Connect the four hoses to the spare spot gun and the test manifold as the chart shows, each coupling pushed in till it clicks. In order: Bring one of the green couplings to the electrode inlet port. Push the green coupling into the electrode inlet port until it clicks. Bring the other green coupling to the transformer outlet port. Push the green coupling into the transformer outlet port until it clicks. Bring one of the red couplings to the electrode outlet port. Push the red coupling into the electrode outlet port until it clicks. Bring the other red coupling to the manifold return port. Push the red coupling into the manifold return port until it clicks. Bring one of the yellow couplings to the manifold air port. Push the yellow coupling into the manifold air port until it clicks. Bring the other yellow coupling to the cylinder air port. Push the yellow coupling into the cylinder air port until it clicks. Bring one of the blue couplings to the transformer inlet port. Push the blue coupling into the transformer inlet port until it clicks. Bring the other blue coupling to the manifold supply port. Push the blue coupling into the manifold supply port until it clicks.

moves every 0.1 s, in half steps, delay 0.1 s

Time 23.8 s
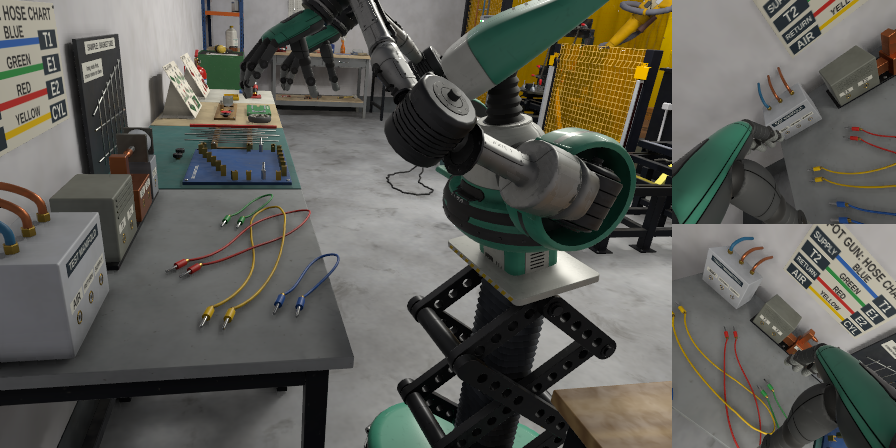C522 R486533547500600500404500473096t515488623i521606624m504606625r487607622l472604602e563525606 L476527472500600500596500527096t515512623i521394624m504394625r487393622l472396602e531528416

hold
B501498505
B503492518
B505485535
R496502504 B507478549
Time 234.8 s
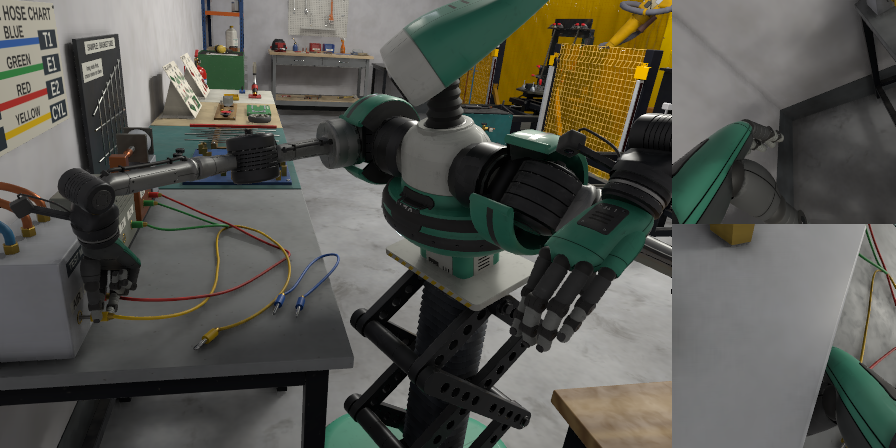C522 R406615426501593462497538592010t514532624i523556626m506558625r490543556l478542551e461562485 L563570367500600500585500552096t515512623i521394624m504394625r487393622l472396602e643578399

hold
Rt505525491i498488495m500487494
R499498499t505530488i498485494m499485492
R496498498t505530487m499484492
R493498498
Rt505530487i496486494m500485492
R493498498
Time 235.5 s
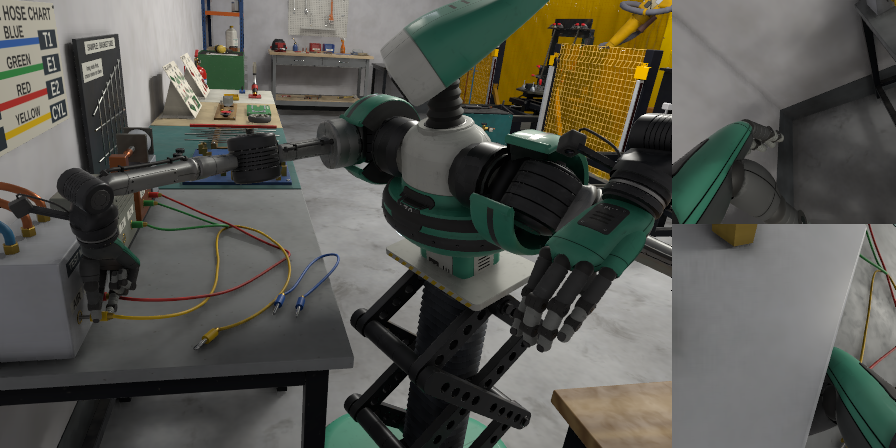C522 R406615426501593462497538592010t514532624i526556626m506558625r490543556l478542551e462561484 L563570367500600500585500552096t515512623i521394624m504394625r487393622l472396602e643578399

R493500498
R493498498
R494498500
hold
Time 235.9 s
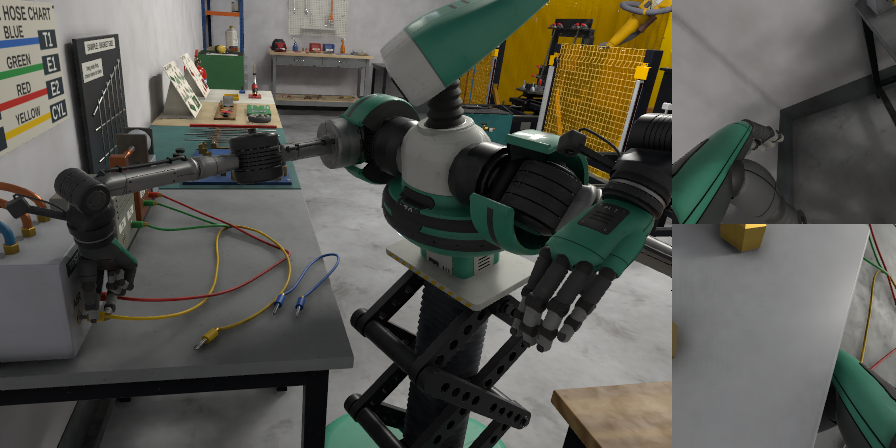C522 R405615425501593462497538592010t514533624i526556626m505558625r490543556l478542551e463560482 L563570367500600500585500552096t515512623i521394624m504394625r487393622l472396602e643578399

hold
hold
R500500500
Rt506530488i495485494m500484492
hold
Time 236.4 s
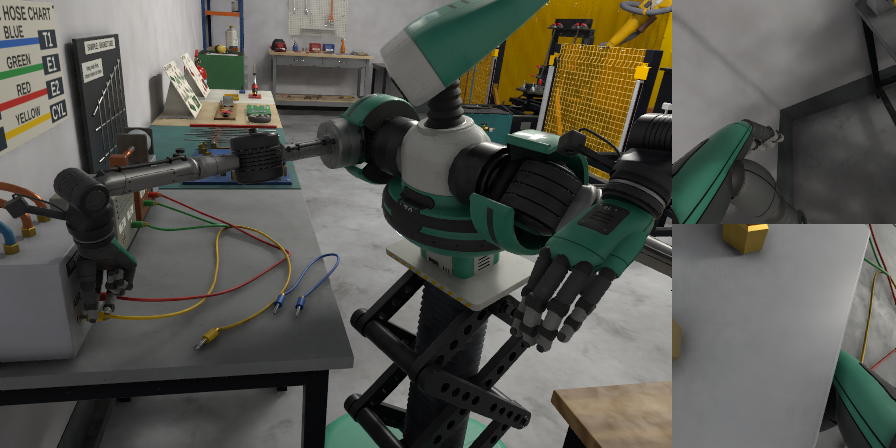C522 R405615425501593462497538592010t514533624i526556626m505558625r490543556l478542551e463560482 L563570367500600500585500552096t515512623i521394624m504394625r487393622l472396602e643578399

hold
Rt506528489i496486494m501486493
Rt503513496i498494498m501494497
Rt500499500i501500500m499500500
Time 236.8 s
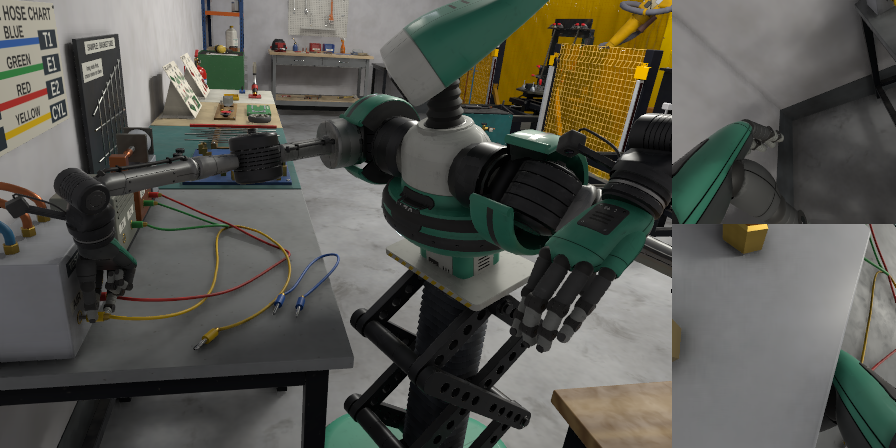C522 R405615425501593462496538592010t514532624i525556626m505558625r490543556l478542551e463561482 L563570367500600500585500552096t515512623i521394624m504394625r487393622l472396602e643578399

Ri500501500m499501500
Rt500499500i500502500m499501500
Rt500499500i500502500m500502500
Rt500497500i500504500m500503500
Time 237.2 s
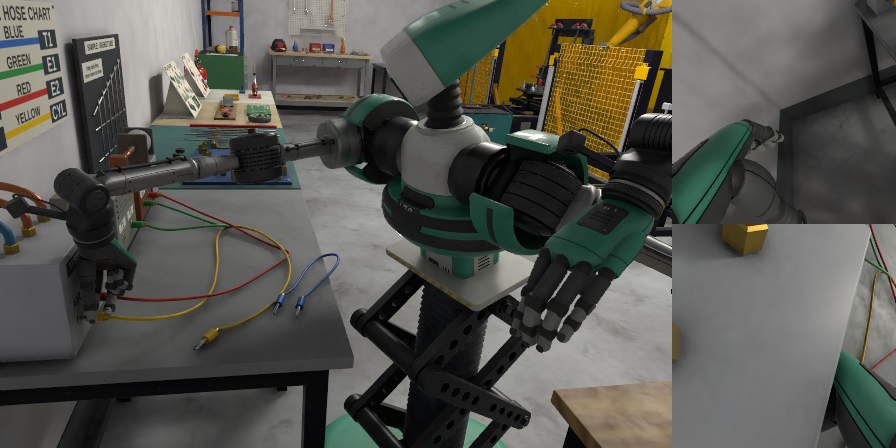C522 R405615425501593462497538592014t513530625i525558626m504560626r490543556l478542551e463561482 L563570367500600500585500552096t515512623i521394624m504394625r487393622l472396602e643578399

Rt501496499i499507499m501505499r500500503l500499501
Rt501499500i499505499m502505499r500499504l501498505
Rt501501500m502502500r500498507l500499504
Rm501499500r500499504l500499503
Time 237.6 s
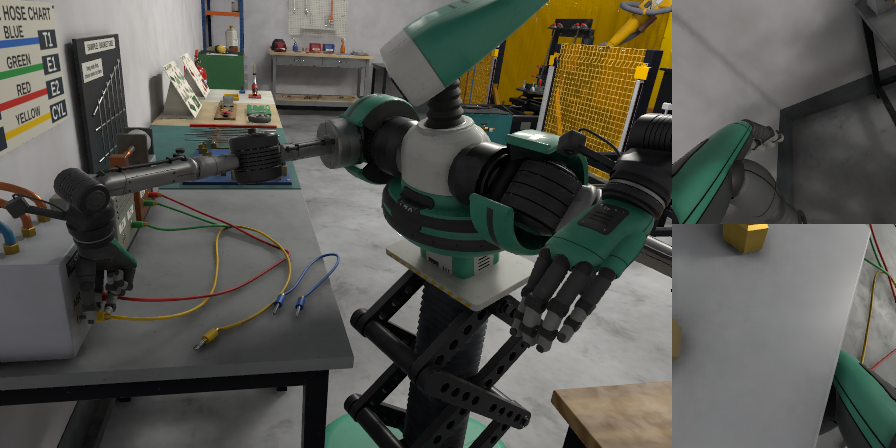C522 R405615425501593462496538592023t514527624i525564625m505565625r490542558l478540553e463561482 L563570367500600500585500552096t515512623i521394624m504394625r487393622l472396602e643578399

Rt501501500i499500500r500501503l500500502
Rm500499500r500500502
Rr500500502l501500502
hold
Rr500499501l500500502
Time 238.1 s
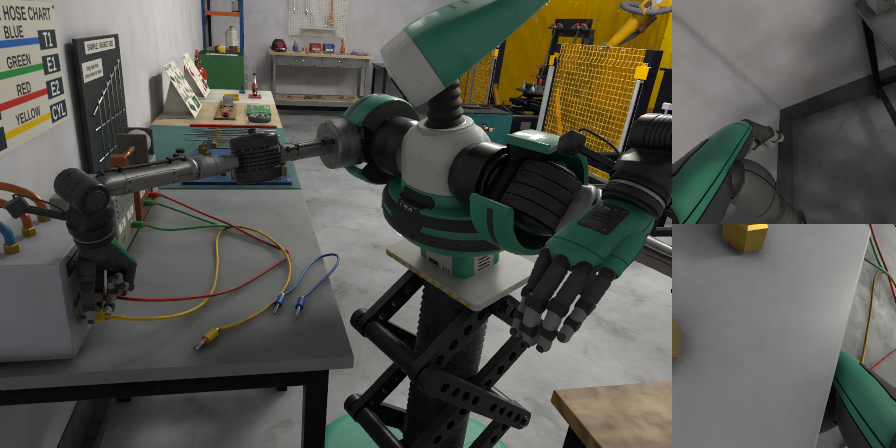C522 R405615425501593462497538592021t515529624i524565625m506565625r490541564l478540557e463561482 L563570367500600500585500552096t515512623i521394624m504394625r487393622l472396602e643578399

R501494501r500499501
R504486504t500499500i500501500m500501500
R509480508500500503500r500500501l501499501
R515476511501500507500
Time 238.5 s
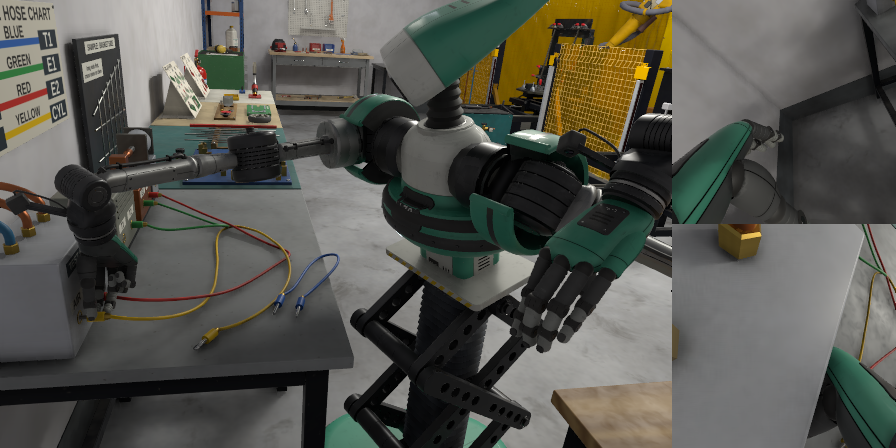C522 R405613426501593462496538592022t515528624i523565625m506565625r490540565l478540559e462560484 L563571367500600500585500552096t515512623i521394624m504394625r487393622l472396602e643578399

R516474509502500514500
R514476507501502523500
R514480504503502527500
R514482504504502529500
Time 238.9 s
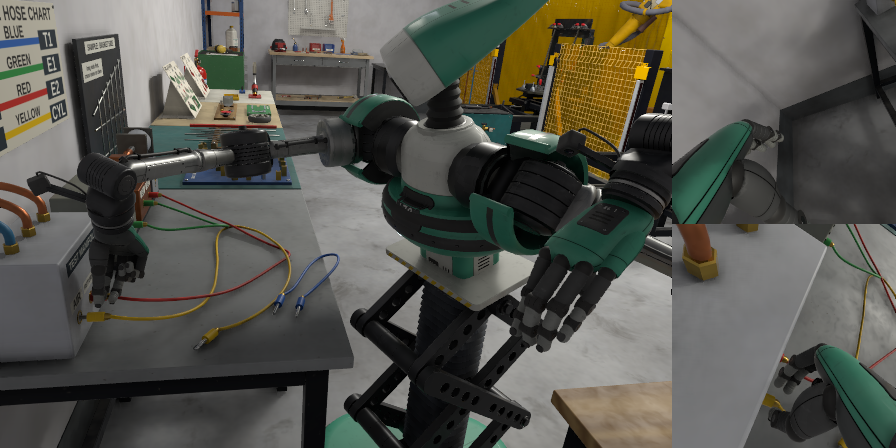C522 R408608428488592463492536593023t515528624i524566625m506566625r490540566l479539560e456562494 L563570367500600500585500552096t515512623i521394624m504394625r487393622l472396602e643578399

R511482504503502527500
R508484501501500526500
R506488500502500520500
R503492500502502514500
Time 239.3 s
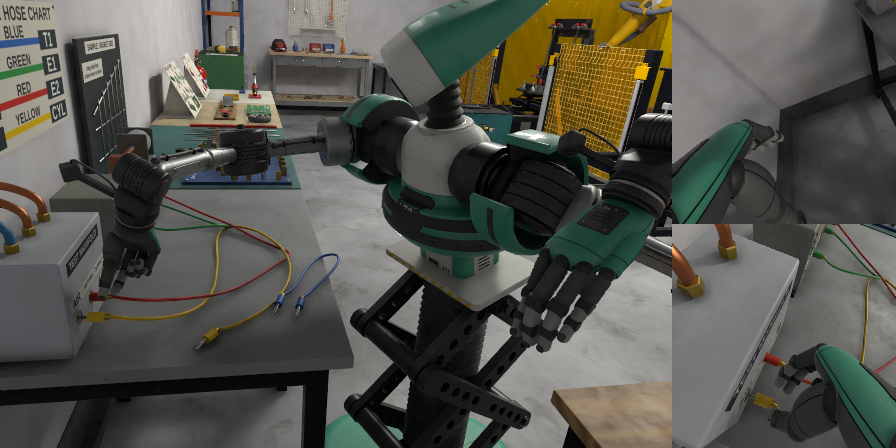C522 R410604428469588465486532594023t515528624i524566625m506566625r490540566l479539560e454562499 L563570367500600500585500552096t515512623i521394624m504394625r487393622l472396602e643578399

R500496500501500507500
R500498500500500503500
hold
hold
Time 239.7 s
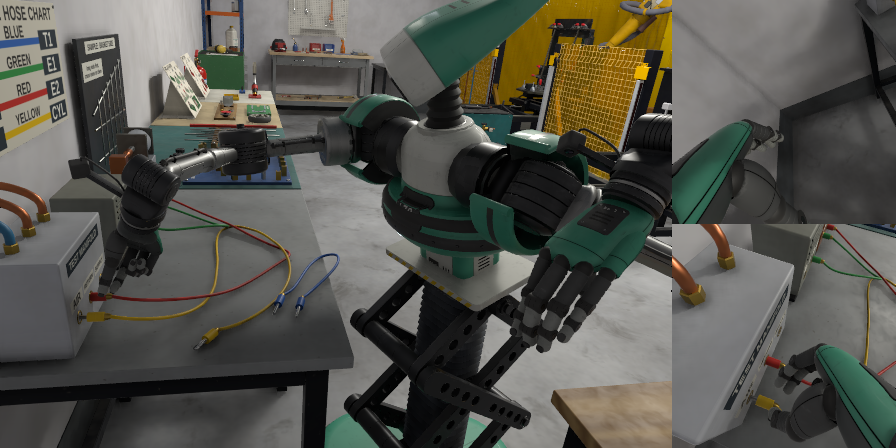C522 R409603428464587465485531594023t515528624i524566625m506566625r490540566l479539560e454562500 L563570367500600500585500552096t515512623i521394624m504394625r487393622l472396602e643578399

hold
Rt500498500i500503501m500499499
Rt500488502i499515503m499489491
Rt500474502i497528502m499479473
Rt500467499i493532498m500481459
Rt500473496i494523495m501493465
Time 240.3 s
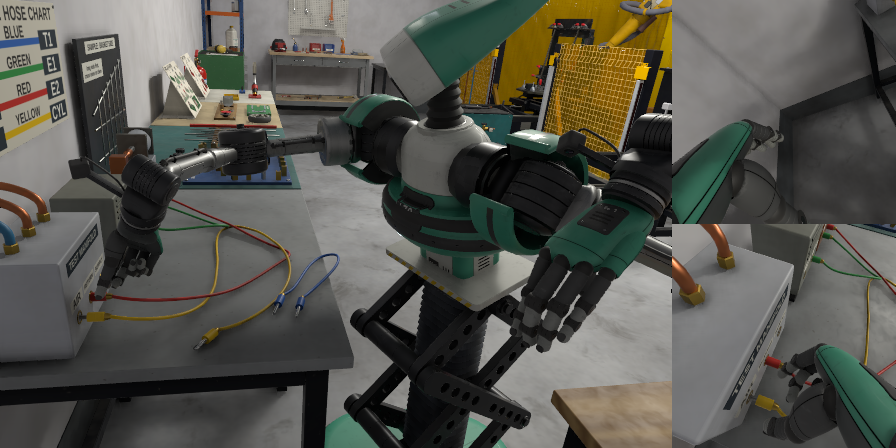C522 R409603428465587465485531594045t515509627i522589628m505547605r490540566l479539560e454562500 L563570367500600500585500552096t515512623i521394624m504394625r487393622l472396602e643578399

Ri495511496m501499480
Rm500500492
Rm500499496
hold
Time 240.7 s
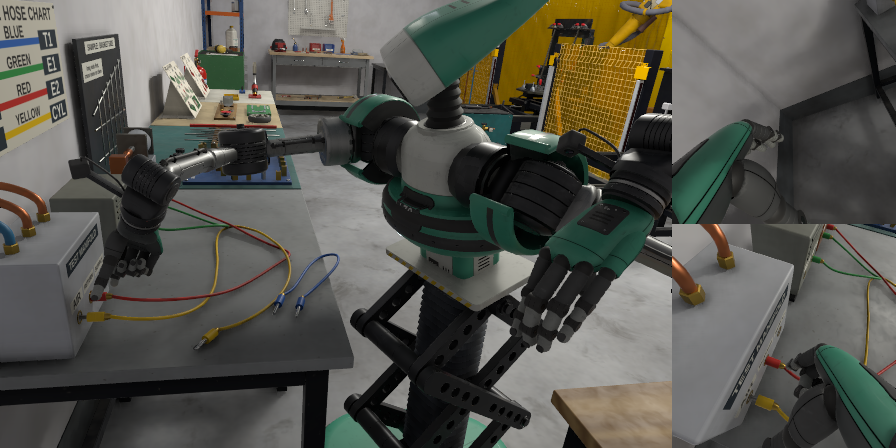C522 R409603428465587465485531594069t515488623i515601625m506544576r490540566l479539560e454562500 L563570367500600500585500552096t515512623i521394624m504394625r487393622l472396602e643578399

Rt501509502i500498500
Rt501515502i500493500
Rt500517501i499491500
Rt500512500i500493499
Rt500511500i500491499
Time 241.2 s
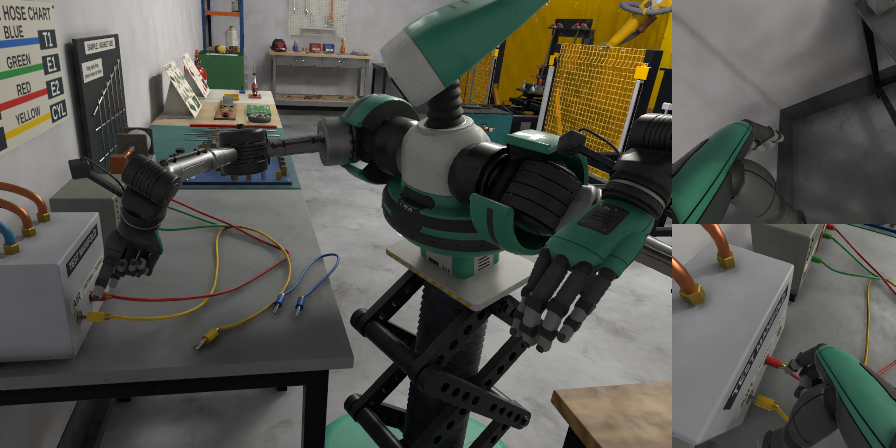C522 R409603428465587465485531594051t515502625i515593626m506543574r490540566l479539560e454562500 L563570367500600500585500552096t515512623i521394624m504394625r487393622l472396602e643578399

Rt500513500i500490500
Rt500513500i500488500
Rt500510500i500488500
Rt500508500i500488500
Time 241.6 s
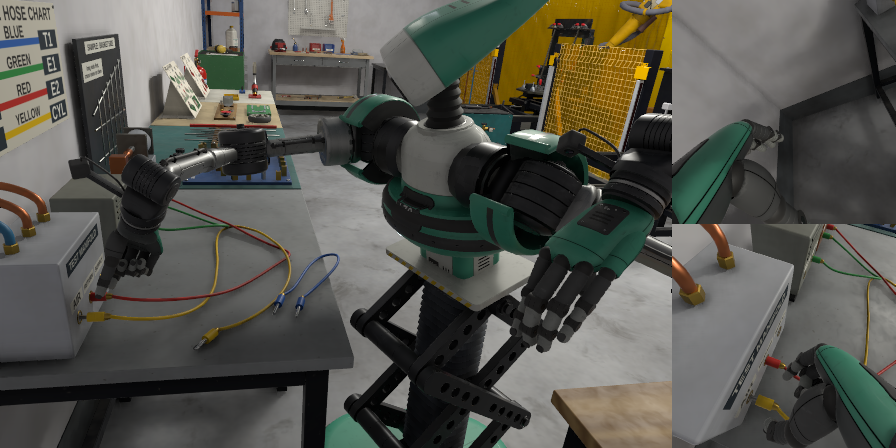C522 R409603428465587465485531594033t515515624i515583625m506543574r490540566l479539560e454562500 L563570367500600500585500552096t515512623i521394624m504394625r487393622l472396602e643578399

Rt500508500i500488500
Rt500501499i500496499l500500499
Rt501512497i502486497m500500498r500500498l500500498
Rt500503500i500497500m500501500r501500500l500501500
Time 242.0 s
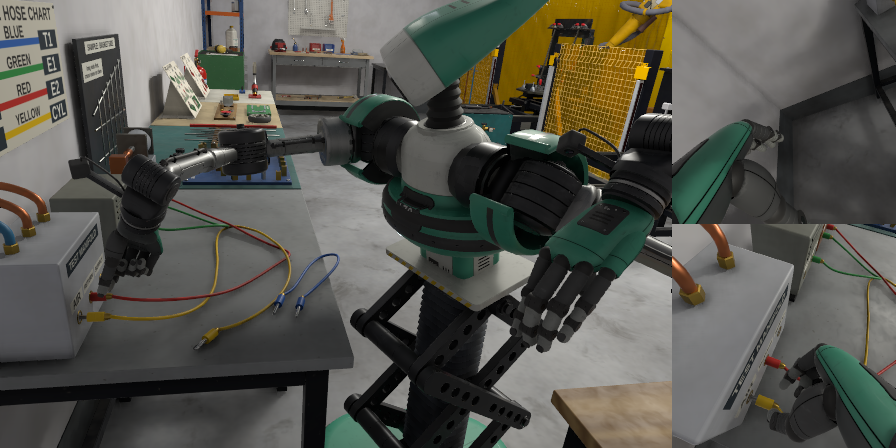C522 R409603428465587465485531594014t515526624i515567625m506543574r490540566l479539560e454562500 L563570367500600500585500552096t515512623i521394624m504394625r487393622l472396602e643578399

Rm500500501r500500501l500500501
Rt500501500i500498500m500500501r500500501l500500501
Rt501514496i502485495m500500497r500500497l500500498
Rt500499500i500501500m500501500r500500499l500500499
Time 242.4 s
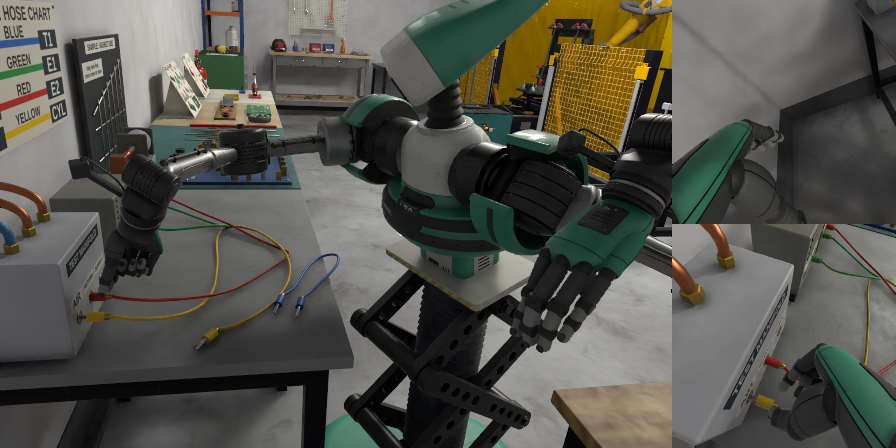C522 R409603428465587465485531594009t515530624i516563625m506543574r490540566l479539560e454562500 L563570367500600500585500552096t515512623i521394624m504394625r487393622l472396602e643578399

Rm500500501r500500501l500500501
Ri498510503l500500501
hold
hold
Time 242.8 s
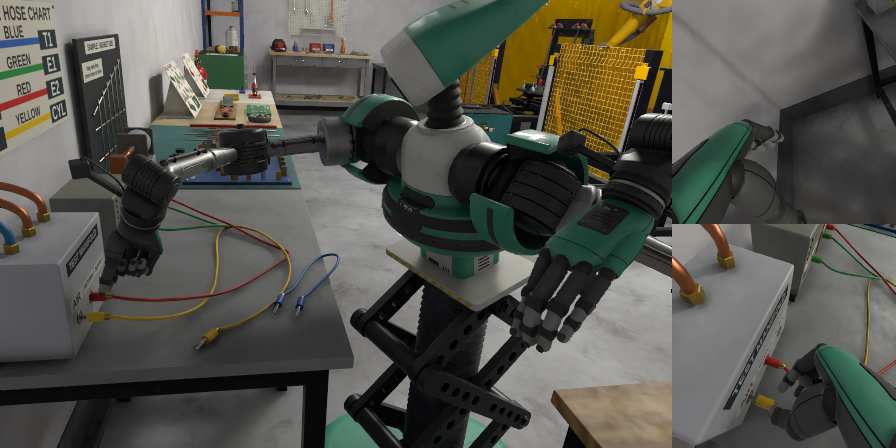C522 R409603428465587465485531594008t515530624i516563625m506544574r490540566l479539560e454562500 L563570367500600500585500552096t515512623i521394624m504394625r487393622l472396602e643578399

R500506500
R501512499
R503518497
R502522496i500499500
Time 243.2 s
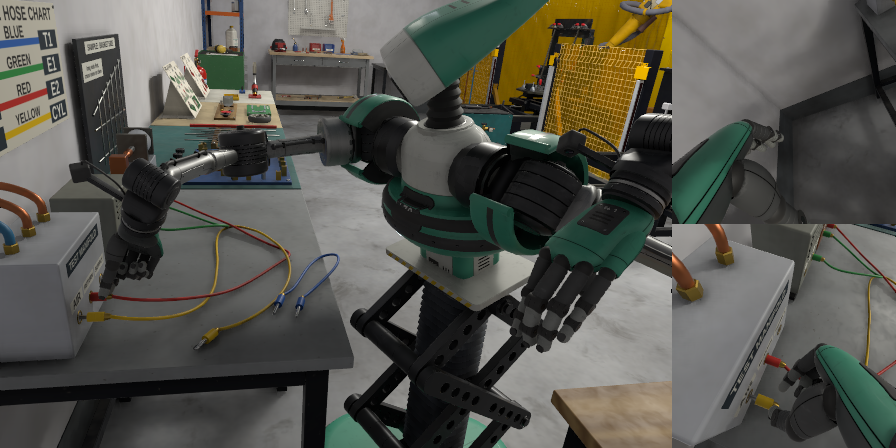C522 R410605428465587465485531594010t515529624i515564626m506544574r490540566l479539560e454563500 L563570367500600500585500552096t515512623i521394624m504394625r487393622l472396602e643578399

R502524496i500499500e502504496
R502522496i500500499
R500520497i500501500
R501524499i500501500
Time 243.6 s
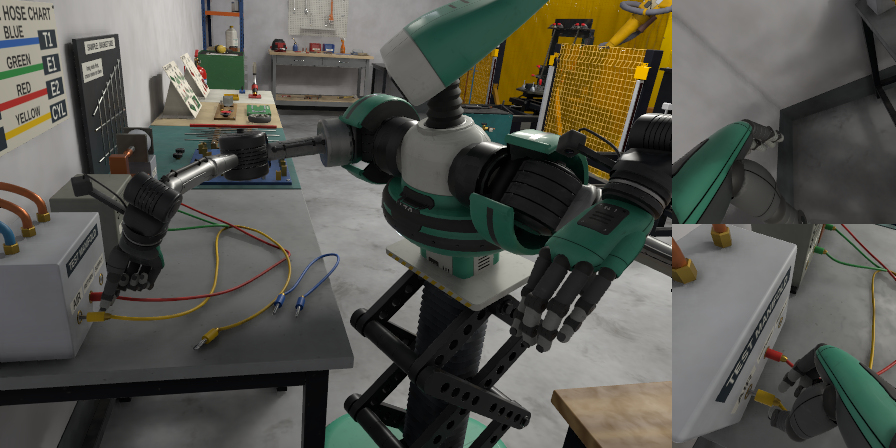C522 R410610427464587465485531594009t515529624i515563625m506544574r490540566l479539560e454564499 L563570367500600500585500552096t515512623i521394624m504394625r487393622l472396602e643578399

R500522497
R502520496t500501500
R502516496t500503500i500496499r500500499
R501510499t500501500i499500500r500500499
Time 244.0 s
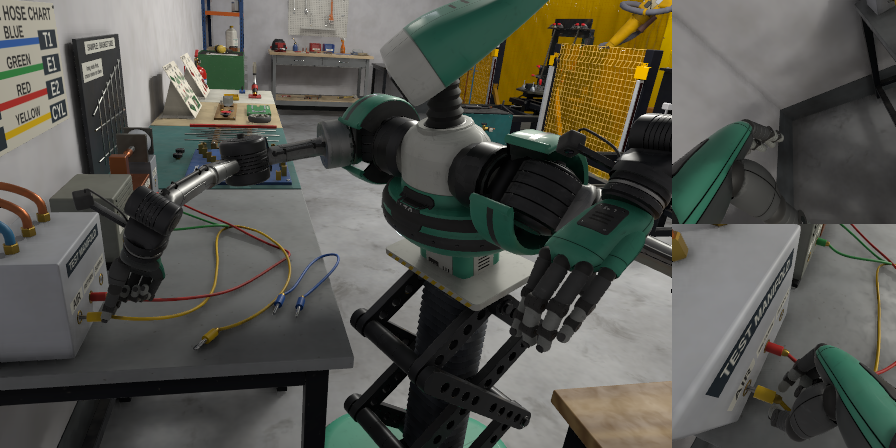C522 R410615426465587466485531594009t515530624i515564625m506544574r490540566l479539560e455567499 L563570367500600500585500552096t515512623i521394624m504394625r487393622l472396602e643578399

Rt500503499i500497499
Rt500499501i500502501r500500501
Rt500500501i500499501
R500500500t499503501i500497501
Rt500505500i501494500
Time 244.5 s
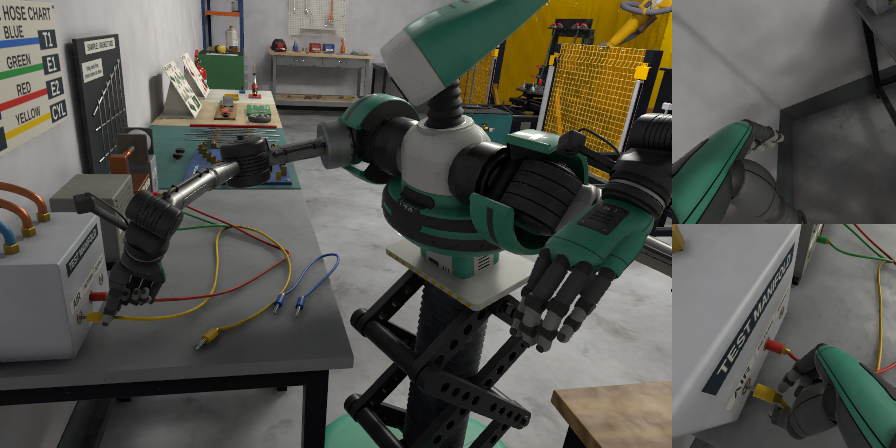C522 R410616426465587465485531594008t515531624i515563626m506543574r490540566l479539559e455567498 L563570367500600500585500552096t515512623i521394624m504394625r487393622l472396602e643578399

Rt500506500i501493500
Rt500506500i501493500
Rt500500499
Rt500509497i501491497r500500499
